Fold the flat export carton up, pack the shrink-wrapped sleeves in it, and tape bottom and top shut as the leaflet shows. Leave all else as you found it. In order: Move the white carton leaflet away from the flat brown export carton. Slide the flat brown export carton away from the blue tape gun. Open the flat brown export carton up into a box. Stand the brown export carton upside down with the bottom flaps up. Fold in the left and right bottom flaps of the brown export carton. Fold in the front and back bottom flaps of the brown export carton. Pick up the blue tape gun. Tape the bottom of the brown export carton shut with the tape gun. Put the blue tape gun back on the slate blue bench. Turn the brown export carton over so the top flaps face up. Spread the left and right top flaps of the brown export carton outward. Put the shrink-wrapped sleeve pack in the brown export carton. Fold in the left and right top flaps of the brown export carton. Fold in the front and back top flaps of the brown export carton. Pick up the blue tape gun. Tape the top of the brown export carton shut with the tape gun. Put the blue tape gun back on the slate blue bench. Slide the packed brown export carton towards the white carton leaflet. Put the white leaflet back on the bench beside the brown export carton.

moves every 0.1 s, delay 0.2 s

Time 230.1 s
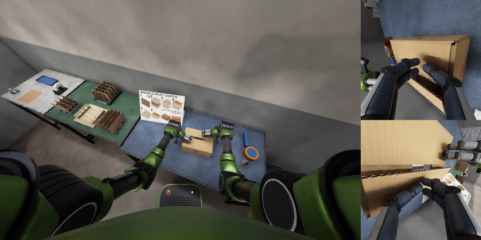C557 R551723356431570518428431493000t500495643i512510647m488510646e562656261 L520724345568571483437569535006t500512646i512489646m488489647e460653271 E500557

R502489504t500488504 L496489493t500511503
R504474508t500489504 L494475490
R507461510t500490503 L492461487t500507502
R511451506 L489451491t500504501
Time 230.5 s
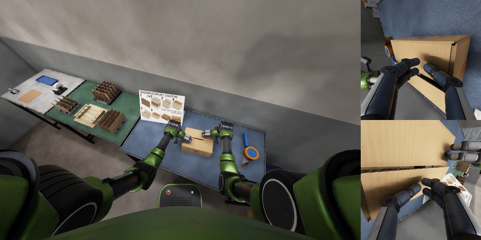C557 R551723356431570518428431493002t500491645i512510647m488510646e562656261 L520723344568571483437569535009t500515647i512489646m488489647e460653270 E500557

R515448498 L485447498t500501500
R513458495t500501500 L486457502t500495498
R508474495t500506499 L491474502t500492497
Rt500506498 Lt500492498
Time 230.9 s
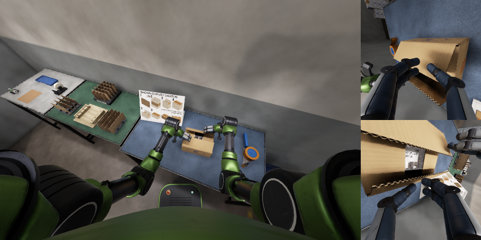C557 R555707358432571519427432493011t500482647i512510647m488510646e562656261 L516708342568571483437569535014t500520648i512489646m488489647e457655264 E500557

Rt500505498
L499499499
Rt500501500
R501499499500501500500i500501500m500501500
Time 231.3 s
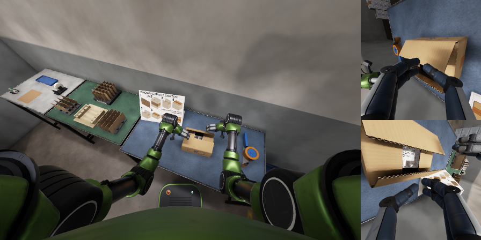C557 R557703357432571518427432493005t500488645i512510647m488510646e563656261 L515703342568571483437569535006t500512646i512489646m488489647e457655265 E500557

R503499499499505502500
R506499500499511504500t500498500i500502500m500502500
R509499501498519507500i500502500
R512498503497526509500t500497500i500504500m500503500
